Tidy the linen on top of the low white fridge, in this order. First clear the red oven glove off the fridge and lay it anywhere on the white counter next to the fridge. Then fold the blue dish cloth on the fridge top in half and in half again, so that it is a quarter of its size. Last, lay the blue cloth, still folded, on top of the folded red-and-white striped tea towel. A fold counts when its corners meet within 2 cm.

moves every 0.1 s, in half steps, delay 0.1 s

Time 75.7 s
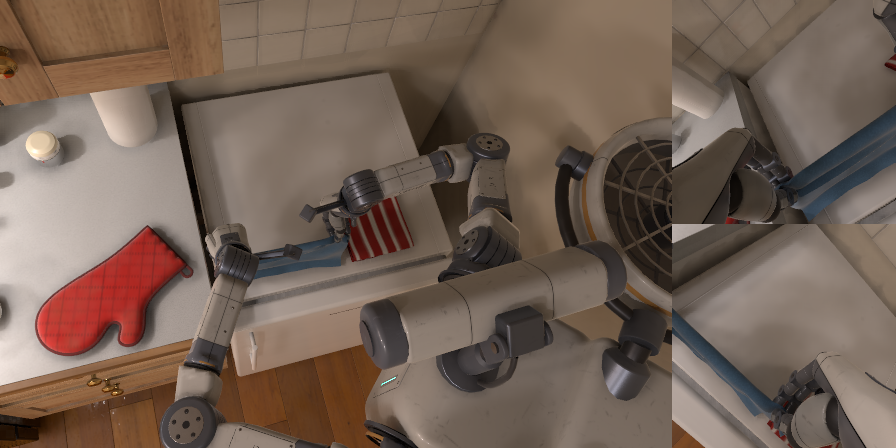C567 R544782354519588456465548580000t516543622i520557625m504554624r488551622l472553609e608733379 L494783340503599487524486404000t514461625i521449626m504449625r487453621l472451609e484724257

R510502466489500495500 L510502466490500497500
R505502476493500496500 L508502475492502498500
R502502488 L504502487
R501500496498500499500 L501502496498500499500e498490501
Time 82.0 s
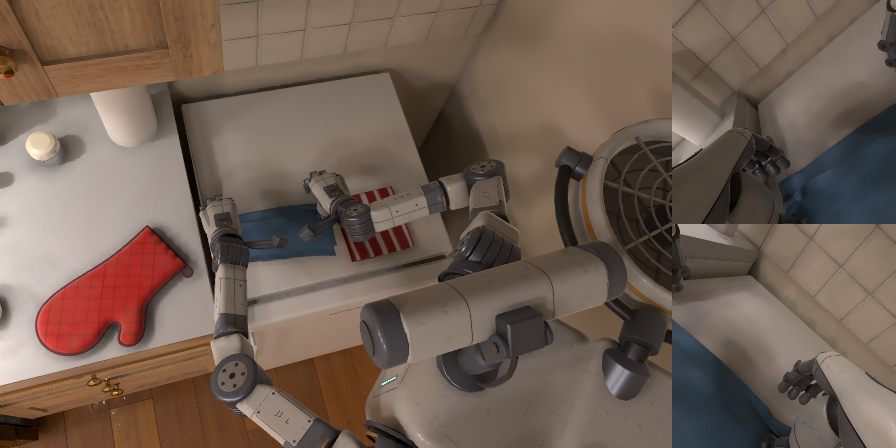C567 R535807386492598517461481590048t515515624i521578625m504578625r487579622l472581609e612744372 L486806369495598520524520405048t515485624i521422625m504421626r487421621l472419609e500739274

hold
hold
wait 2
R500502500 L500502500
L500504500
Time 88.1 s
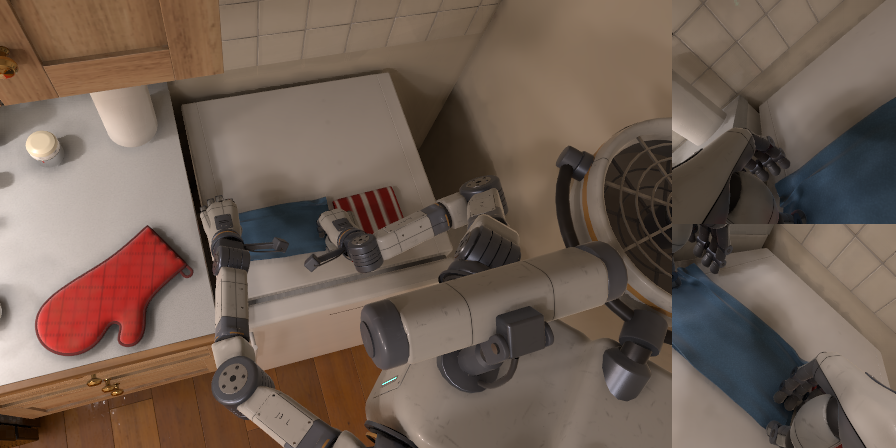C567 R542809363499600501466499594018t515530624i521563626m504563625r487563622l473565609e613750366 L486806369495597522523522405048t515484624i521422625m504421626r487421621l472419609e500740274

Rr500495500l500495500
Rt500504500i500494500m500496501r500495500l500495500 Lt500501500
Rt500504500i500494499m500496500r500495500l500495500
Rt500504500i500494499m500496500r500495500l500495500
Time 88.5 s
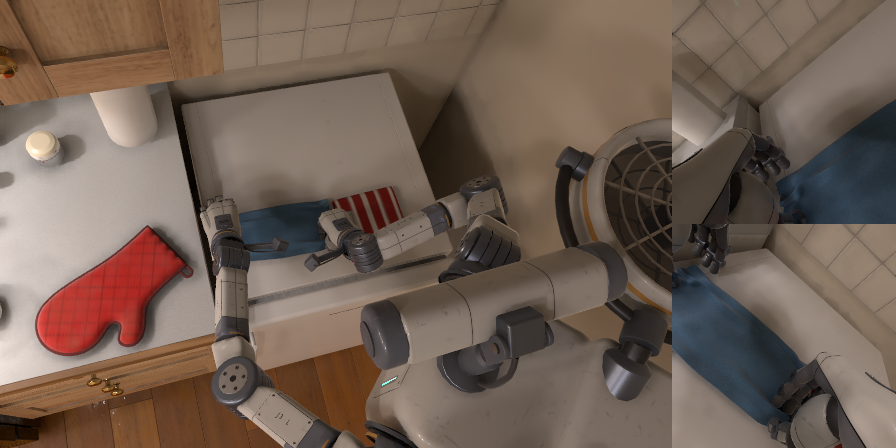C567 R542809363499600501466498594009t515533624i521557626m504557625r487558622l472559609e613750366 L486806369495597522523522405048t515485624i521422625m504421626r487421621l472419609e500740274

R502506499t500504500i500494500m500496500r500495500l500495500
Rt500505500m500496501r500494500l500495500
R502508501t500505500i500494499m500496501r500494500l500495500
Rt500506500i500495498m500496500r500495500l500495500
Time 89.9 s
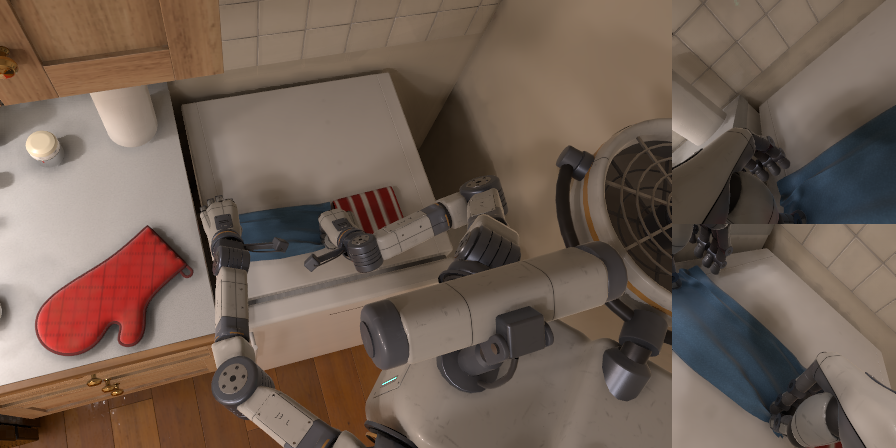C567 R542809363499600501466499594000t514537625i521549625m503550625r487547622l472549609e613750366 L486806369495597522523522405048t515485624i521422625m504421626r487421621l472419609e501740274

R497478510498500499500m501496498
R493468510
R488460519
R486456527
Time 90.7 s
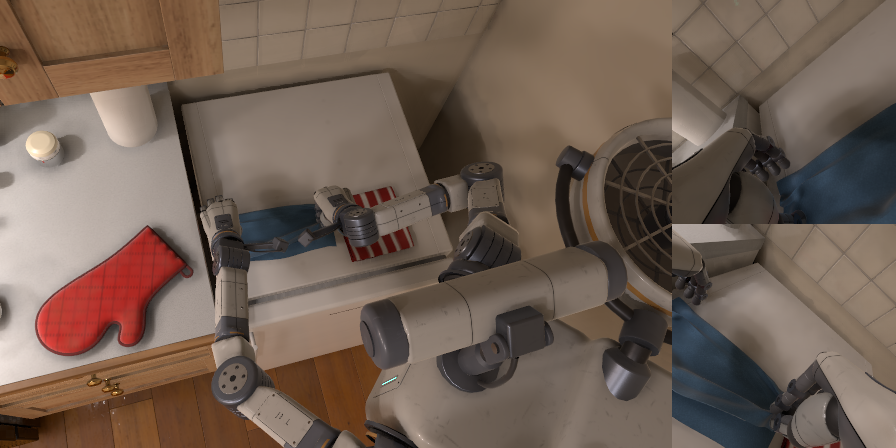C567 R538795372500600500466500594000t514537625i521549625m504550625r487547622l472549609e611744372 L486806369495597522523522405048t515485624i521422625m504421626r487421621l472419609e500740274

R475476547
R477480547
R482488538
R485492529
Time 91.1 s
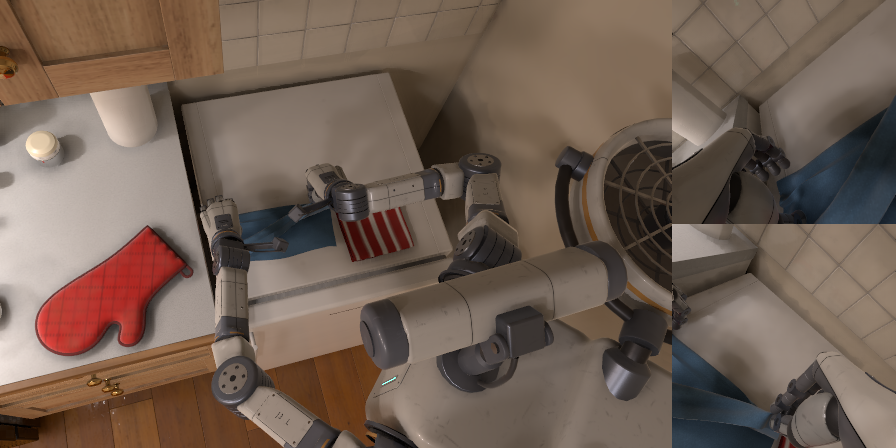C567 R533790382500600499466501594000t514537625i521549625m504550625r487547622l472549609e608742375 L486806369495597522523522405048t515485624i521422625m504421626r487421621l472419609e500740274

R491496516
hold
hold
hold
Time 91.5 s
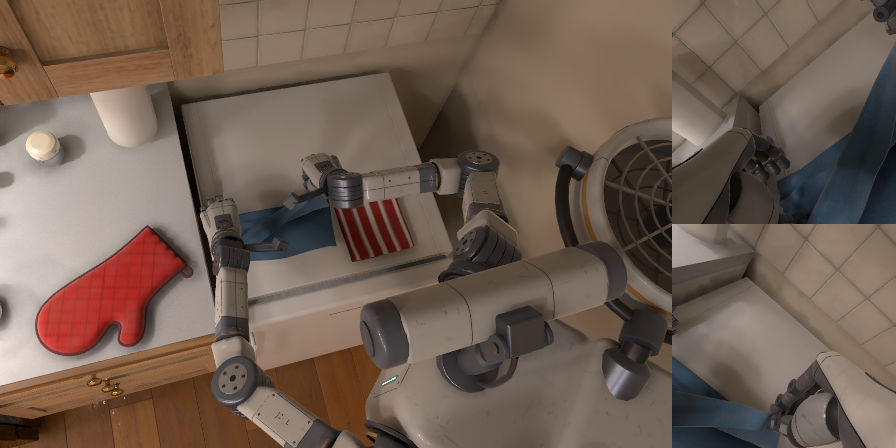C567 R531789386500600499466501594000t514537625i521549625m504550625r487547622l472549609e607742375 L486806369495597522523522405048t515485624i521422625m504421626r487421621l472419609e500740274

hold
hold
R494498506
R485494514501500498500
R476490524
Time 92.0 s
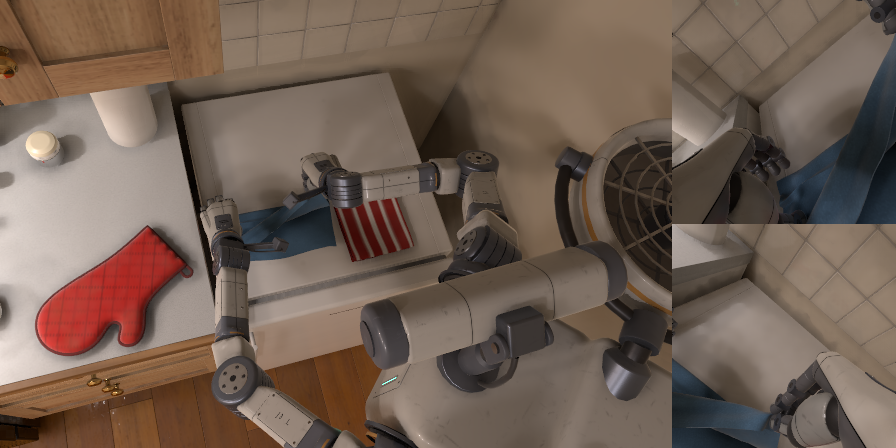C567 R530789387500600500467500594000t514537625i521549625m504550625r487547622l472549609e606742375 L486806369495597522523522405048t515485624i521422625m504421626r487421621l472419609e500740274

R472488529
R475490526
R482492518
R489496509
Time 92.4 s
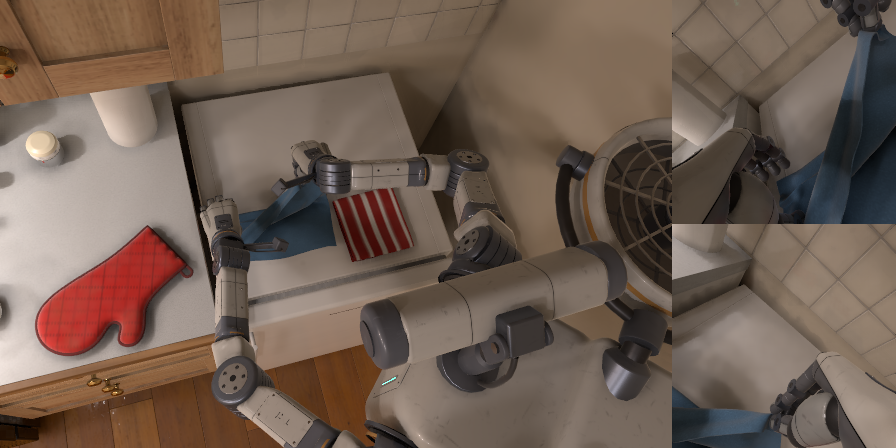C567 R525786392501600500466501594000t514537625i521549625m504550625r487547622l472549609e601742376 L486806369495597522523522405048t515485624i521422625m504421626r487421621l472419609e500740274

R497500503502500501500
R499500502
hold
Lt500500501
hold
R504508499e507492504
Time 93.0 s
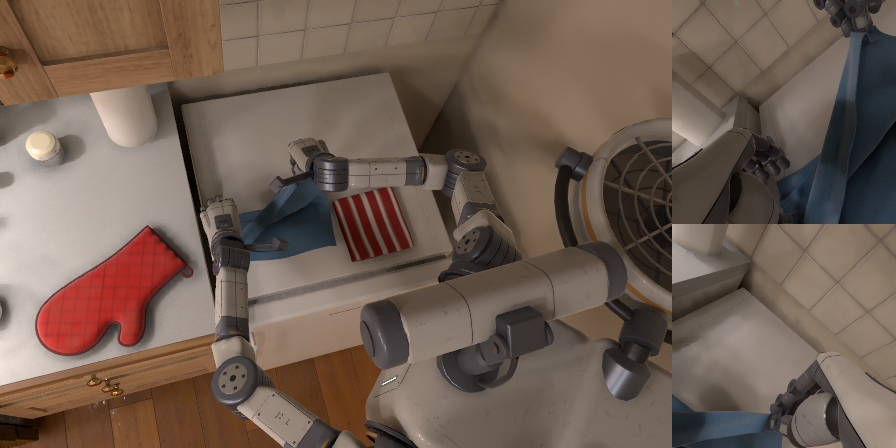C567 R524786393501600500466500594000t514537625i521549625m504550625r487547622l472549609e600743376 L486806369495597522523522405048t515485624i521422625m504421626r487421621l472419609e500740274

R511518497e514492502
R519526491e521498498
R526532483498500501500
R530530471 Lt500500499
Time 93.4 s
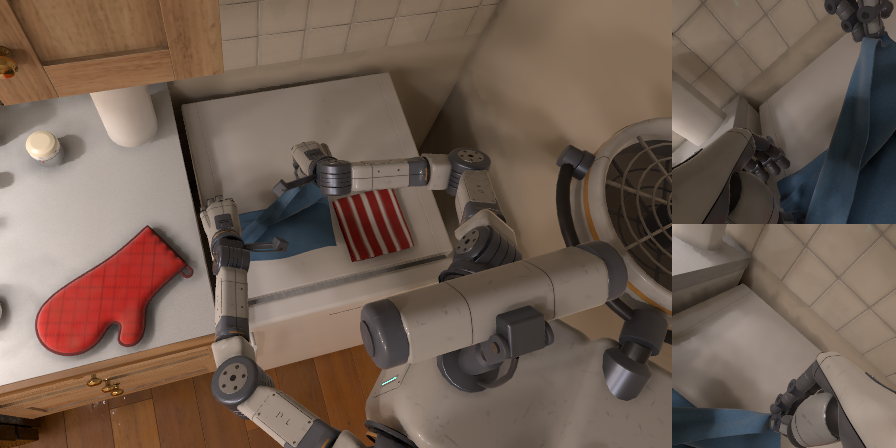C567 R526789392500600501466500594000t514537625i521549625m504550625r487547622l472549609e603742376 L486806369495597522523522405048t515485625i521422625m504421626r487421621l472419609e500740274

R530522463
R529518459
R525520458 Lt500501500
R524524457
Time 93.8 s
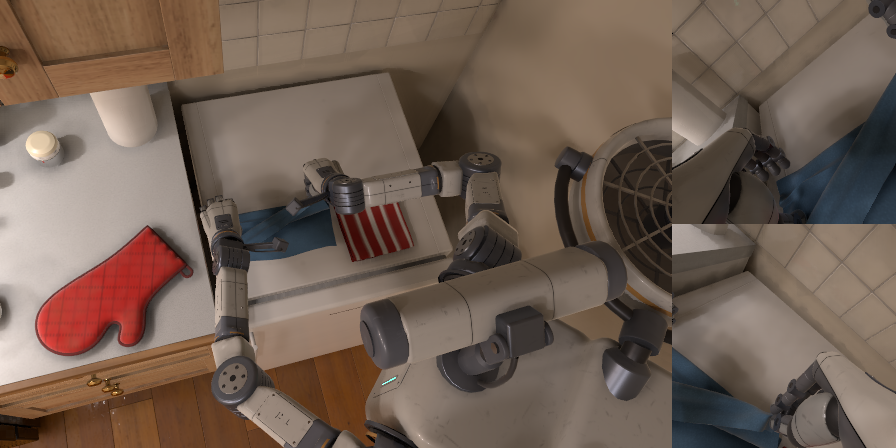C567 R533794384500600500466500594000t514537625i521549625m504550625r487547622l472549609e609742374 L486806369495598522524522405048t515484624i521422625m504421626r487421621l472419609e500740274

R523526459
R520530460
R518532462
R514532467
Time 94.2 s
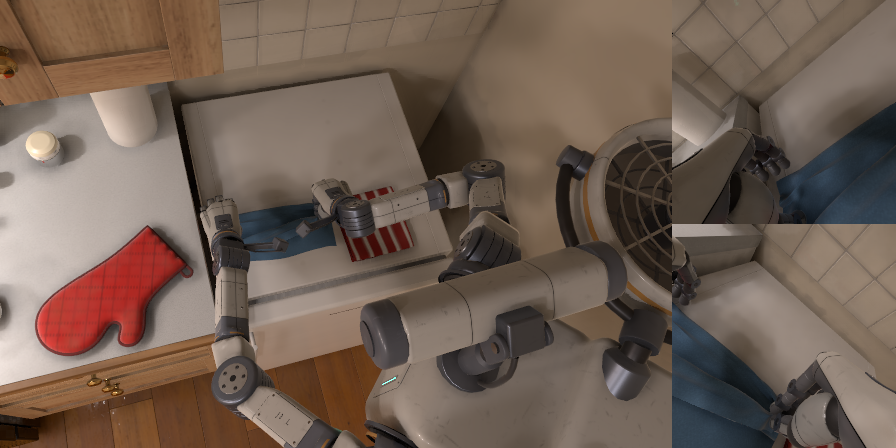C567 R538800375500600500466500594000t514537625i521549625m504550625r487547622l472549609e612744371 L486806369495597522523522405048t515485624i521422625m504421626r487421621l472419609e500740274

R513530472
R508524481
R504516487
R504510493
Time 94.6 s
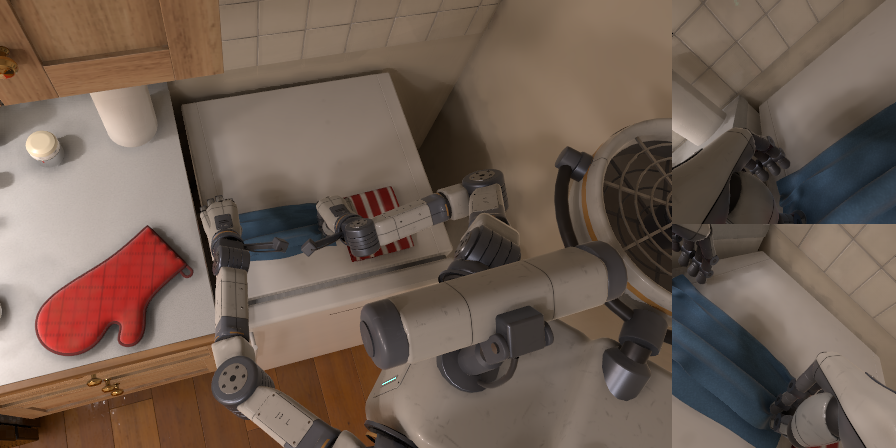C567 R541806369500600500466500594000t514537625i521549625m504550625r487547622l472549609e613748368 L486806369495597522523522405048t515485624i521422625m504421626r487421621l472419609e500740274

hold
R500500500
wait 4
Rt503516494i500493497m500498498r500502500l500502500
Rt502505497i501505501m500506500r500509500l499509501
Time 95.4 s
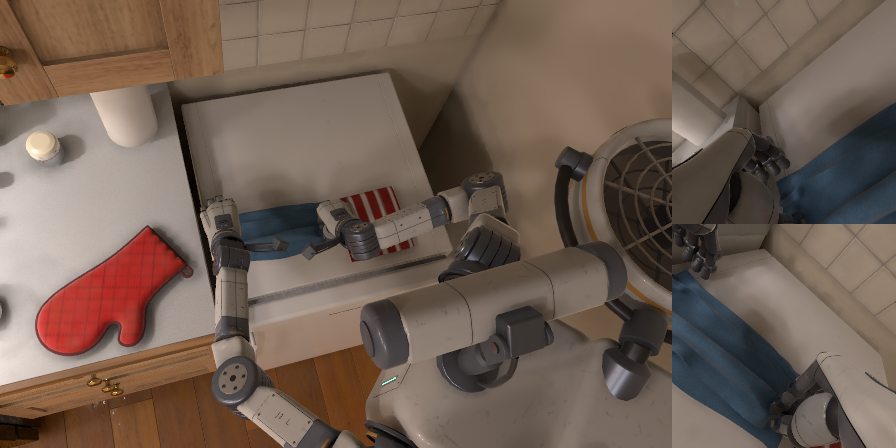C567 R541807368500600500466500594000t514537625i521549625m504550625r487547622l472549609e613748368 L486806369495597522523522405048t515485624i521422625m504421626r487421621l472419609e501740274

Rt501493499i500514501m500514500r499516500l499516501
Rt501489500i499514500m500515501r500520501l500517500
Rt500487501i499513499m500512501r501512500l501511499
Rt500493500i500509499r501506500l501507499 Lt501501501
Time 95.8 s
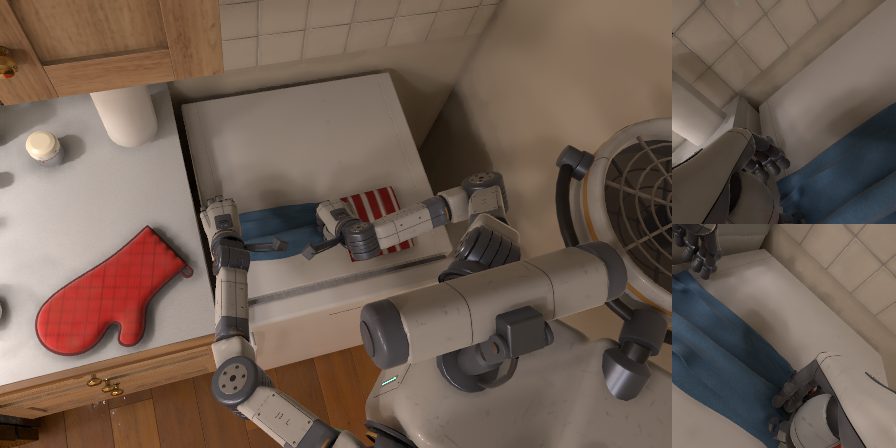C567 R541807368500600500466500594017t515530624i521560626m504564625r487565622l471565610e613748368 L486806369495597522523522405048t515485624i521422625m504421626r487421621l472419609e501740274

Rr500501499
hold
hold
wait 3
R499486502t500489500i500511500m500511499r500511500l501511500 L501498498
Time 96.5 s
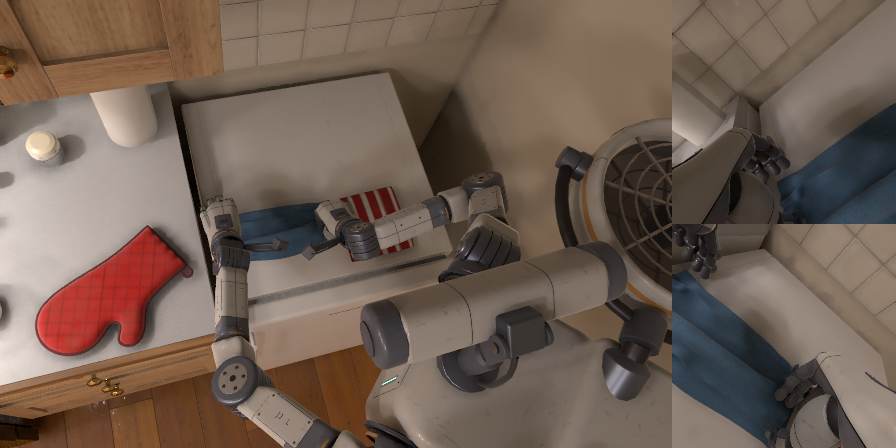C567 R541807368500600500466500594026t515526624i521567625m504567626r487568621l472570609e613748368 L486806369495597522523522405048t515485625i521422625m504421626r487421621l472419609e500740274

R499470504 L501488496t500502500
R491456503m500509500 L500474494t500501499
R482452503500496500500l500503500 L500464492t500500499
R482466503500484500500 L501456490500502500500
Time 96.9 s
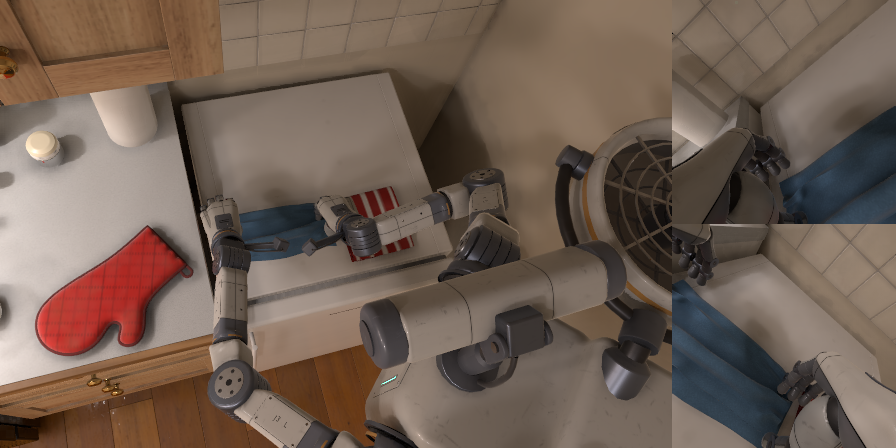C567 R540802368500600500466500594046t515516624i521578625m504578625r487578621l473580609e613747369 L486804369495597522523522405049t515486625i521422625m504421626r487421621l472419609e499740271

R487484502500470500500 L502450488496504499500
R487494500500464500500e510464522 L503450484492508498500
R488498498502464501500 L501450482490512499500t499499500
R484500499502466501500 L498450479488514498500
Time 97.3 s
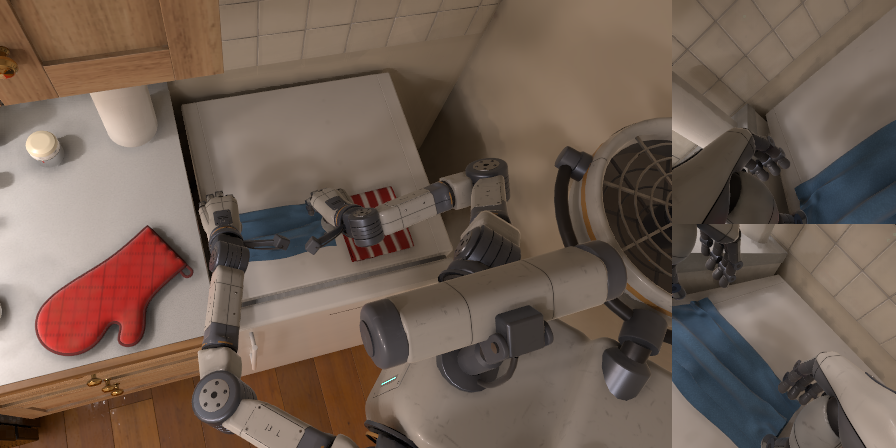C567 R537797369500600500449501586048t515515624i521578625m504579626r487579621l473581609e613742373 L487793366496598519520520404049t516485624i521422625m504421626r487421621l472419609e493735267

R482500499500466500500 L497450476486516498500
R479500500500464500500 L492454472486514498500
R477500501499464502500 L485460468488514498500
R477500501499464502500 L480470469492516498500
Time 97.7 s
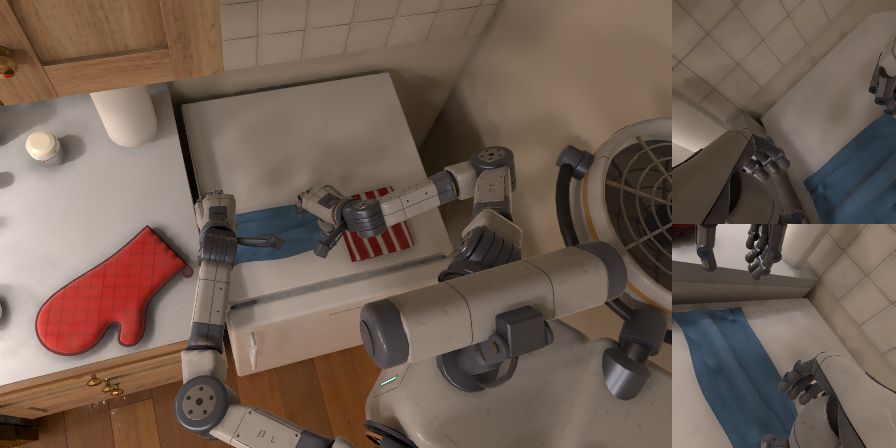C567 R533797369500600500428500569048t515515624i521578625m504579626r487579621l473581609e614737376 L486782360498599510510510401048t515484624i521422625m504421626r487421621l472419609e488726264

R477500499500466500500 L481480473496520499500
R479500500500466500500 L477488474496520501500
R479500500500464500500 L473490471498520501500e491490483
R479500500500464500500 L470492468498520499500
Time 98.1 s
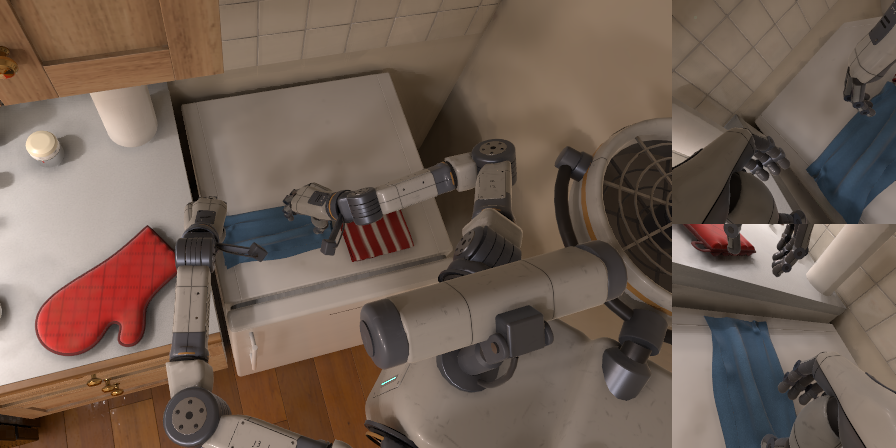C567 R528797369500600500412500548048t515515624i521578625m504579626r487579621l473581609e613734378 L481777353500600506496506400048t515484624i521422625m504421626r487421621l472419609e485723260

R477500499500466500500 L467494465496518499500
R477502499500466500500 L465496464496518501500
R479500500499464502500 L465496464498520501500
R480500498501464502500 L465494464498520499500
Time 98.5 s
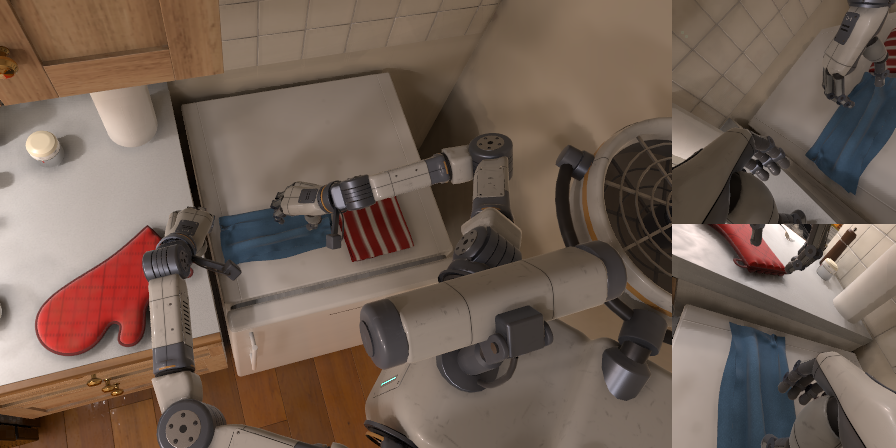C567 R523797369501600500403501522048t515515624i521578625m504579626r487579621l473581609e611732379 L474776346500600504482504402048t515484624i521422625m504421626r487421621l472419609e484722256

R479500500502464501500 L465494464496520501500
R477500499500464500500 L463494464496520501500
R477500499500466500500 L464494466498520501500
R481500501500470500500 L469494470498516499500
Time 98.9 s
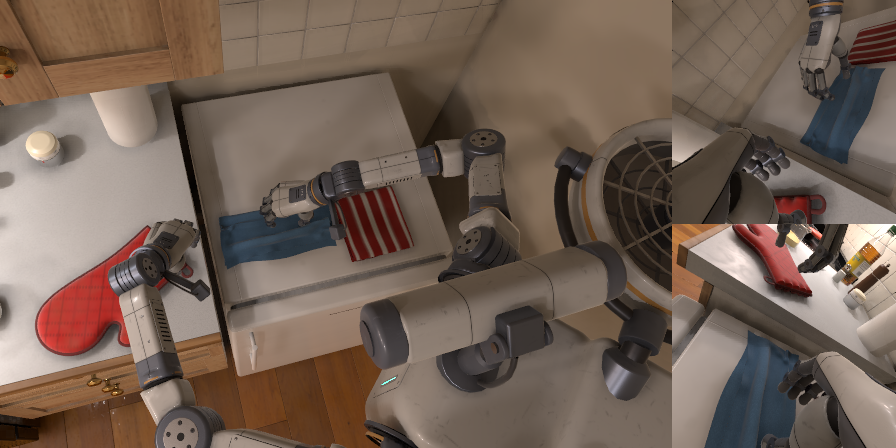C567 R518797368500600500400500495048t515515624i521578625m504579626r487579621l473581609e606731381 L466774338500600502467502406048t515484624i521422625m504421626r487421621l472419609e483722255

R485500500500474500500 L477494474498514499500
R490500499502480501500 L482496482498510501500
R492500500502486501500 L487498488498508501500
hold
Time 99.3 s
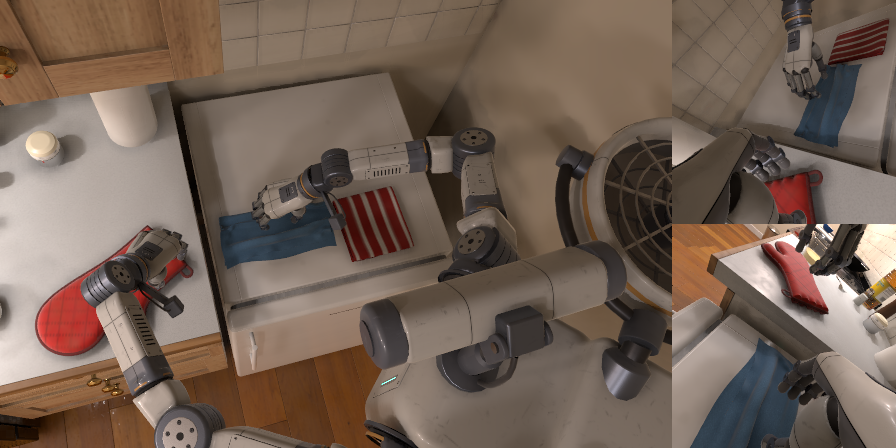C567 R515797368500600500403500476048t515515624i521578625m504579626r487579621l473581609e602732381 L461773332500600501457501410048t515484624i521422625m504421626r487421621l472419609e483721256

hold
L500500500
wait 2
R505502504
R510504507502500501500
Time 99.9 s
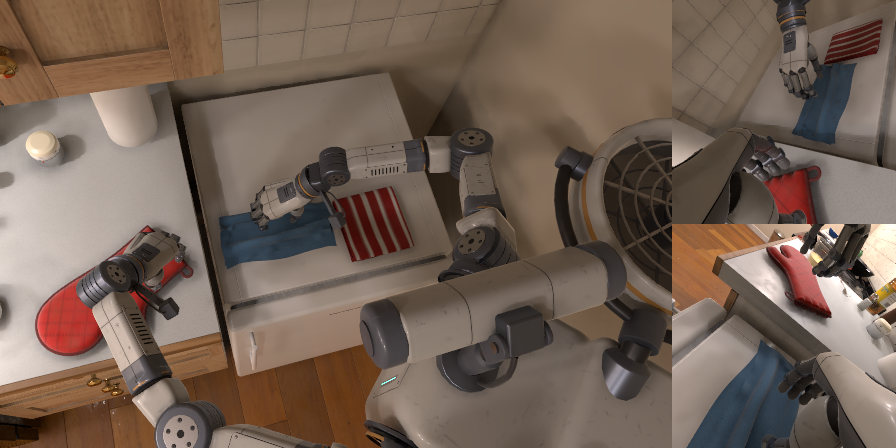C567 R514797368500600500404500473048t515515624i521578625m504579626r487579621l473581609e601732381 L460773331500600500456500410048t515484624i521422625m504421626r487421621l472419609e483721257

R517506512505500504500
R523506513505500504500
R530508518508500502500
R533508521510500503500
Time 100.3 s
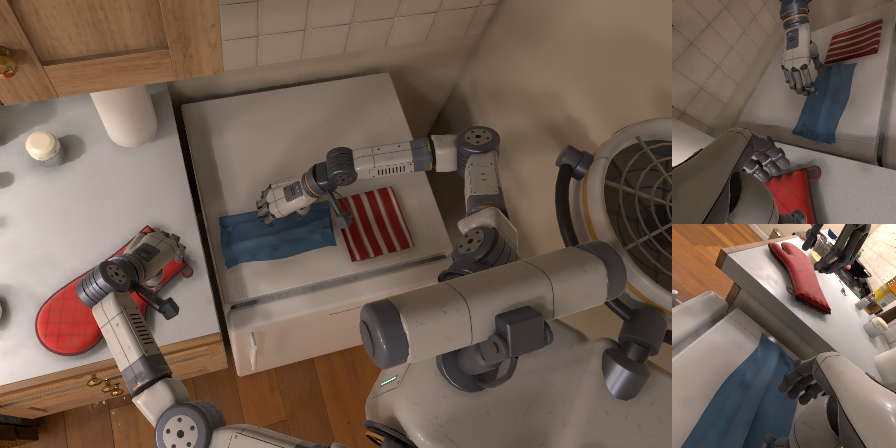C567 R518798371498600503404499473048t515515624i521578625m504579626r487579621l473581609e605731381 L460773331500600500456500410048t515484624i521422625m504421626r487421621l472419609e483721257

R535510521509500505500
R535510523509500505500
R535512523510500503500
R533514521510500503500
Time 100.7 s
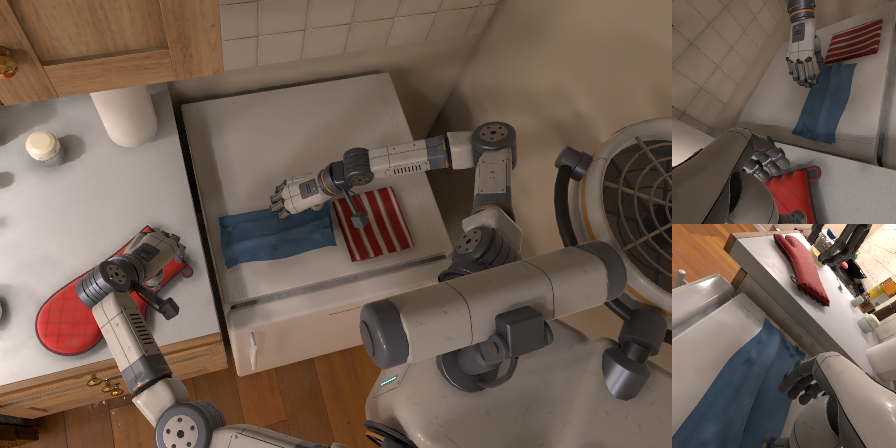C567 R525800376495599510404498473048t515515624i521578625m504579626r487579621l473581609e611726382 L460773331500600500456500410048t515484624i521422625m504421626r487421621l472419609e483721257

R527524514508500502500
R520532508504500501500
R514532494
R510524480
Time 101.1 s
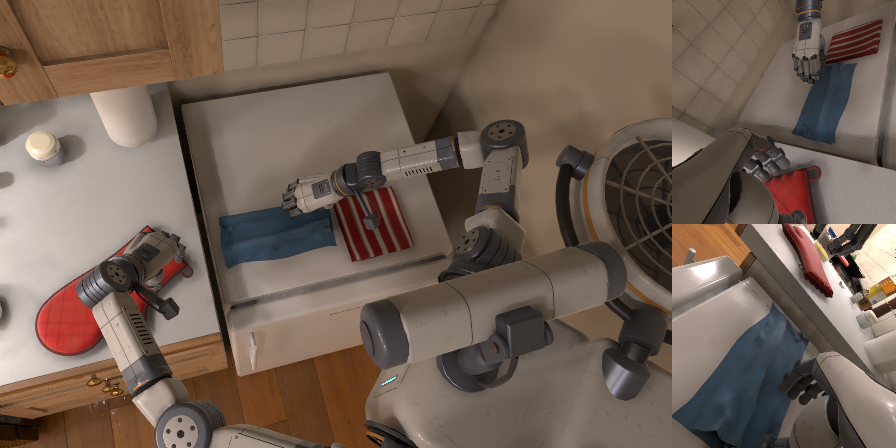C567 R531805379493599516404498473048t515515624i521578625m504579626r487579621l473581609e615724381 L460773331500600500456500410048t515484624i521422625m504421626r487421621l472419609e483721257

R508512473
R506504473
R505500476
R505500483
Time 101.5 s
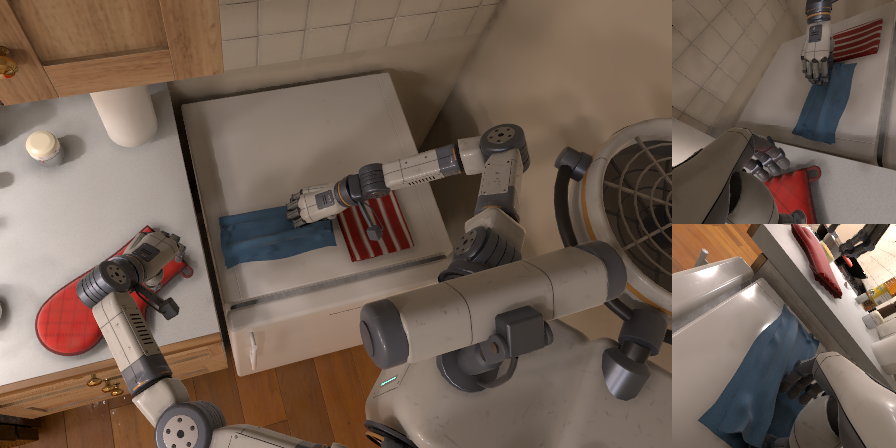C567 R533808374493599516404498473048t515515624i521578625m504579626r487579621l473581609e616726380 L460773331500600500456500410048t515484624i521422625m504421626r487421621l472419609e483721257

R502500492
hold
hold
hold
R500488500t500503500i500499500m500499500r500494500l500494500
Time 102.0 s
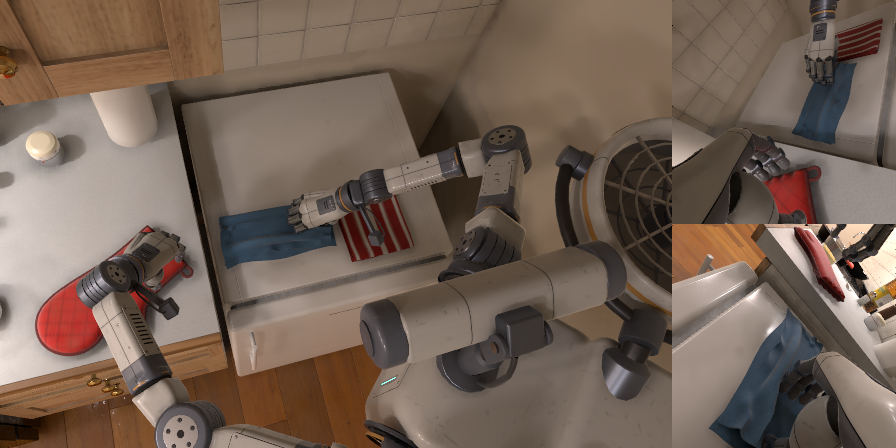C567 R534808372493599516404498473048t515515624i521578625m504579626r487579621l473581609e616726380 L460773331500600500456500410048t515484624i521422625m504421626r487421621l472419609e483721257

R499474502t500509500i500496500m500497500
R493460502t501514498i500493499m500496499
R482456499498500499500t501514498i500492499m500495499r500497500l500497500
R454470494490502497500t500496501i500500501m500498500r500502500l500501500
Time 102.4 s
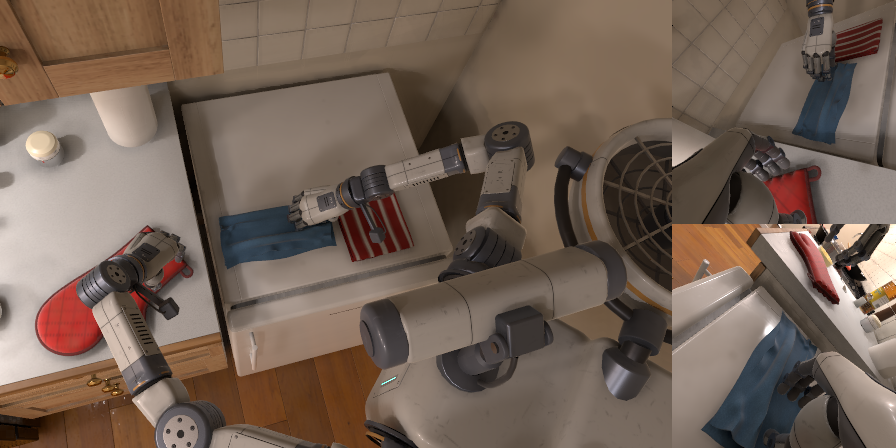C567 R533803372493599516404498473037t515523624i521574625m504576625r487573621l473576609e617723381 L460773331500600500456500410048t515484624i521422625m504421626r487421621l472419609e483721257

R442488491487502496500i500503501
hold
R494500498498500499500i500501500
hold
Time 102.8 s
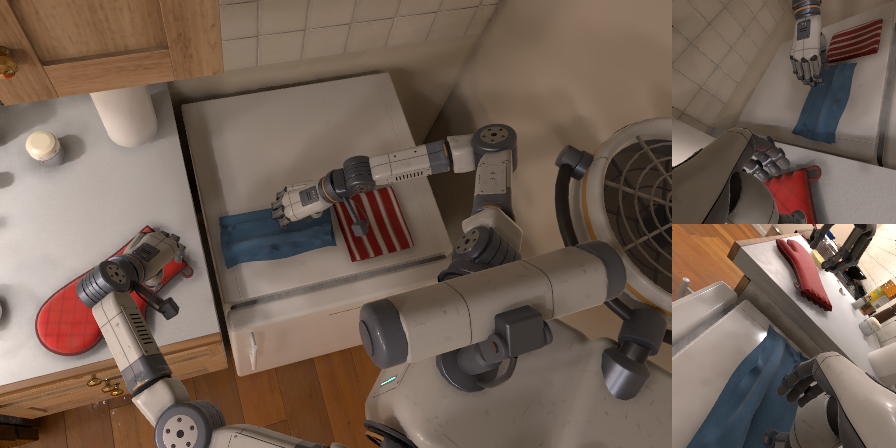C567 R524799371495599509404498474039t515520625i521574625m504574625r487575622l472576609e611727381 L460773331500600500456500410048t515484624i521422625m504421626r487421621l472419609e483721257

hold
R484502497496500499500
R469504493492500498500
R459506492490500497500
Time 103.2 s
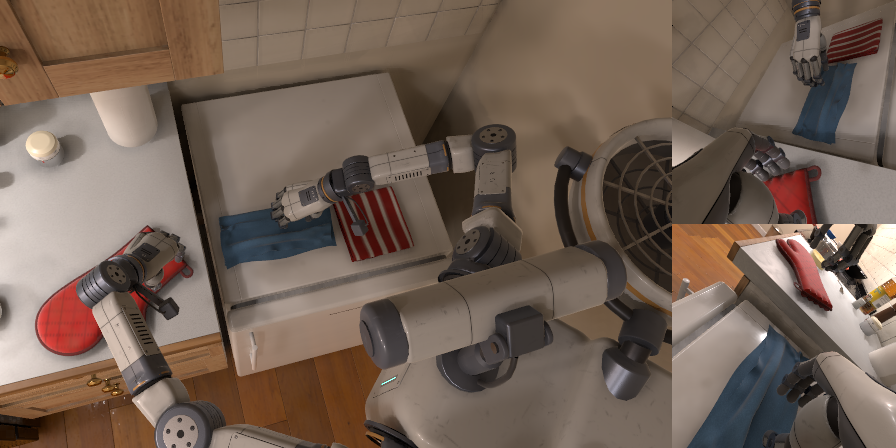C567 R523799370496600508403498474040t515519625i521574625m504574625r487575622l472576609e610728381 L460773331500600500456500410048t515484624i521422625m504421626r487421621l472419609e483721257

R456508493491500495500
R462506493493500496500
R473504494494500498500
R487502496
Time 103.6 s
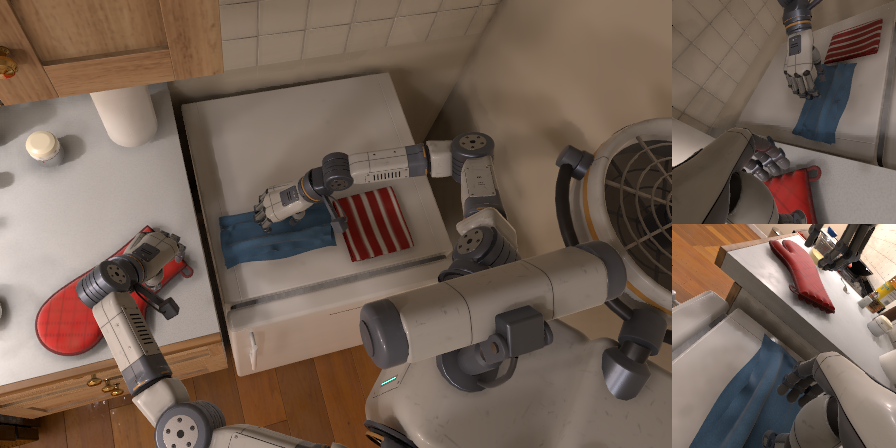C567 R515801368499600501403499474040t515519625i521574625m504574625r487575622l472576609e602735380 L460773331500600500456500410048t515484624i521422625m504421626r487421621l472419609e483721257

R496500499
hold
hold
R499510502
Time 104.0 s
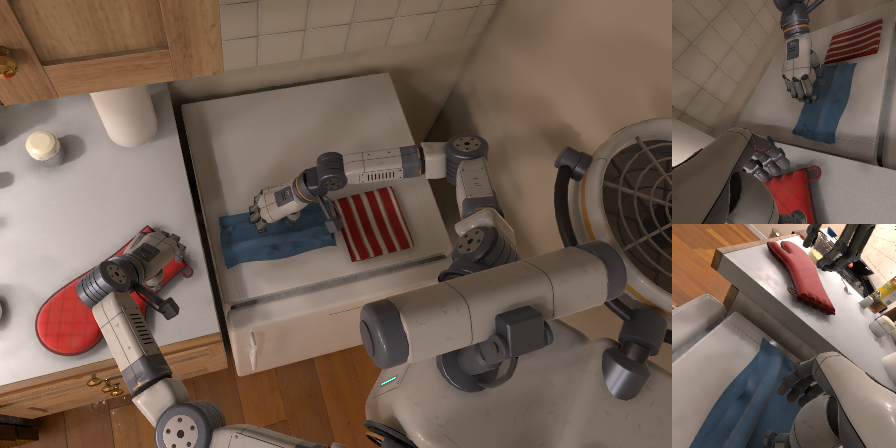C567 R513801368499600500403499474040t515519625i521574625m504574625r487575622l472576609e600736380 L460773331500600500456500410048t515484624i521422625m504421626r487421621l472419609e483721257

R499520502
R498528501
R498528501
R499524502
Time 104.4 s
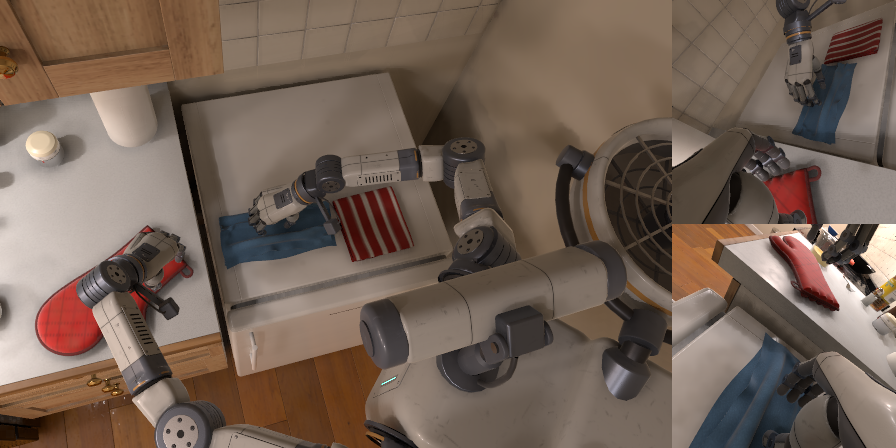C567 R512806368499600500403499474040t515519625i521574625m504574625r487575622l472576609e599738379 L460773331500600500456500410048t515484624i521422625m504421626r487421621l472419609e483721257

R499516502
R499508502
hold
hold
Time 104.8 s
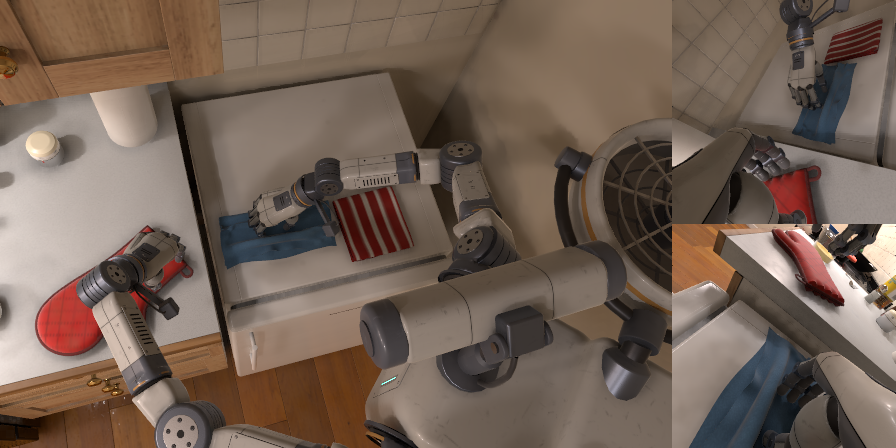C567 R512809369499600500403499474040t515519625i521574625m504574625r487575622l472576609e599739378 L460773331500600500456500410048t515484624i521422625m504421626r487421621l472419609e483721257

R500502500
R500504500
R500508500498502499500
R500510500
R501512498500500500500
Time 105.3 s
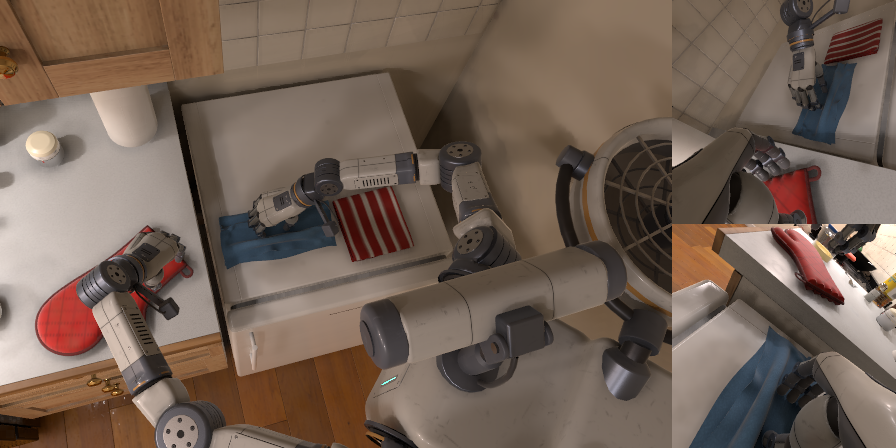C567 R512809369499600499403499475041t515519625i521574625m504574625r487575622l472576609e598740378 L460773331500600500456500410048t515484624i521422625m504421626r487421621l472419609e483721257

hold
Rt500502499
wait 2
Rt500503500
hold
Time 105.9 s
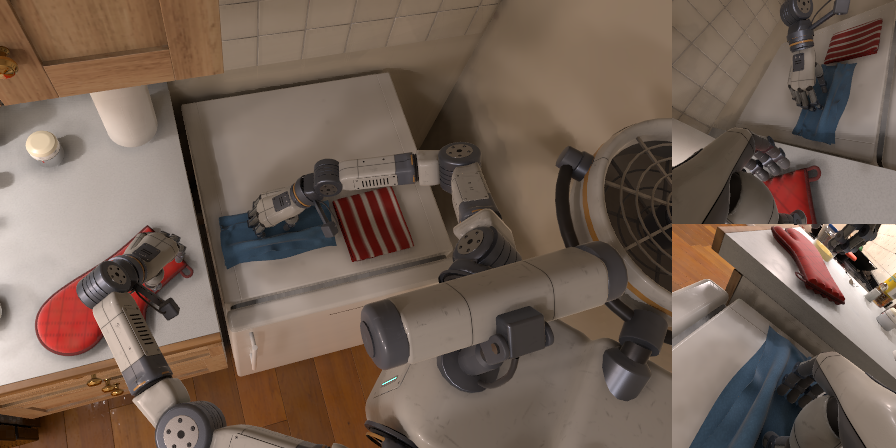C567 R512809369499600500403499475041t515518624i521574625m504574625r487575622l472576609e598740378 L460773331500600500456500410048t515484624i521422625m504421626r487421621l472419609e483721257

hold
Rt500504500
R502510501501500498500m501501500
hold
Rt500503501
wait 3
R502510499m499500500
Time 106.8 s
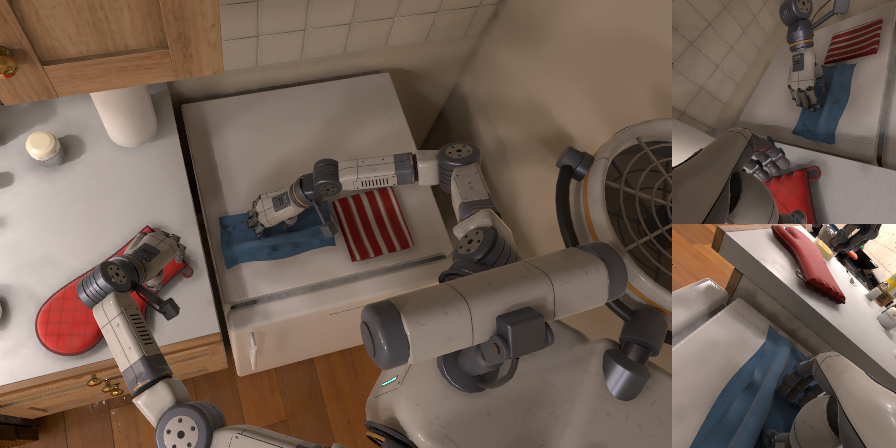C567 R512809369500600500403500475040t515520625i521574625m505575625r487575622l472576609e598740378 L460773331500600500456500410048t515484624i521422625m504421626r487421621l472419609e483721257

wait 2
Rt501501499
hold
R502510501499500498500
hold
